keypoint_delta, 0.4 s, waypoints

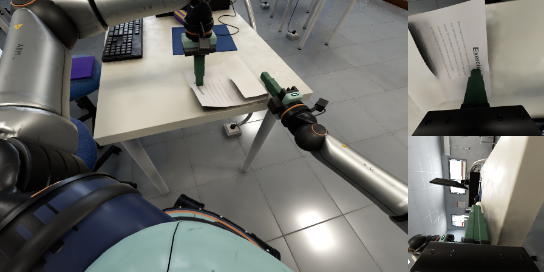R 187 315 431, -27 -1 96, -1 100 1, 0. L -14 330 429, -1 100 1, -97 0 -26, 0. Camera 1083, 0 83 56, 100 0 0

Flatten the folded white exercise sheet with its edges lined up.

R477500501501501500501501500 L500505500496500499504500501
